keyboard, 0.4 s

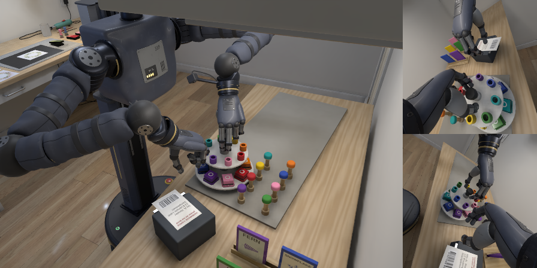R -54 531 613, 0 100 0, 83 0 55, 32, tips 15 23 124, 24 70 125, 7 71 125, -10 40 66, -21 39 59. L 47 545 732, 0 100 1, -2 -1 100, 41, tips 15 -19 124, 23 -75 126, 6 -74 126, -10 -40 66, -22 -40 59. Base. Camera 1479, -2 58 82, 100 4 0

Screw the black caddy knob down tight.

L> f1 s2 q38
